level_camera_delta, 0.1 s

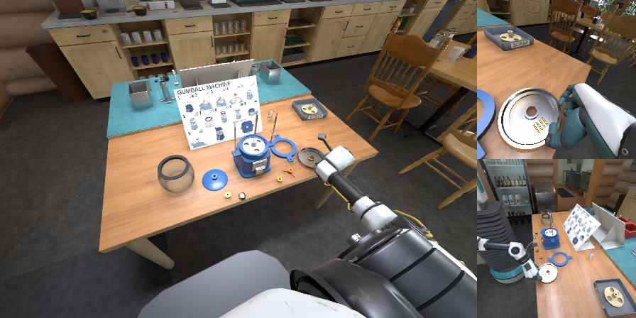R 412 670 548, -21 93 31, 83 0 55, 23, tips 17 20 107, 17 74 108, 7 44 74, -10 40 66, -21 39 59. Base. Head -25 48. Camera 711, 1 77 64, 100 -1 0

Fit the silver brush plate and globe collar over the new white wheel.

R495503507500501500504t499495500i499504499m500500500r500500499l500500500 B500500500 E501500
